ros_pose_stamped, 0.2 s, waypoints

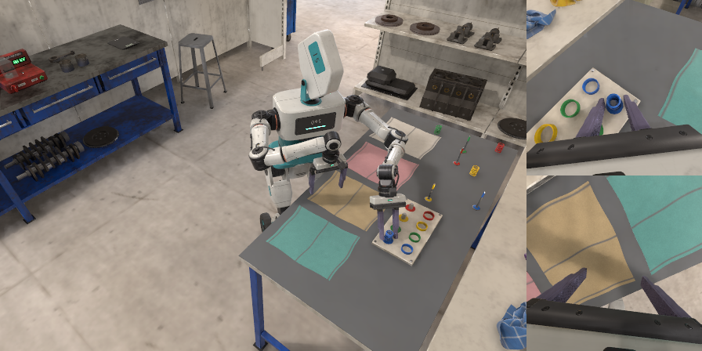R 437 -52 921, 0 0 -100, 0 -100 0, 128. L 726 101 879, 57 -9 -82, -16 -99 0, 44. Base. Camera 1481 -597 2052, -72 18 -67, 26 97 -2
right_pose: {position: {x: 0.4374, y: -0.0519, z: 0.9213}, orientation: {x: 1.000, y: 0.000, z: 0.000, w: 0.000}}
right_gripper: {position: 0.1280}
left_pose: {position: {x: 0.7264, y: 0.1014, z: 0.8788}, orientation: {x: 0.951, y: -0.074, z: 0.299, w: 0.025}}
left_gripper: {position: 0.0444}
base: {forward: 0.0000, left: 0.0000, turn_left: 0.000}

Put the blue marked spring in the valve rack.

right_pose: {position: {x: 0.4375, y: -0.0518, z: 0.9213}, orientation: {x: 1.000, y: 0.000, z: 0.000, w: 0.000}}
left_pose: {position: {x: 0.7265, y: 0.1014, z: 0.8789}, orientation: {x: 0.950, y: -0.075, z: 0.301, w: 0.024}}
left_gripper: {position: 0.0457}
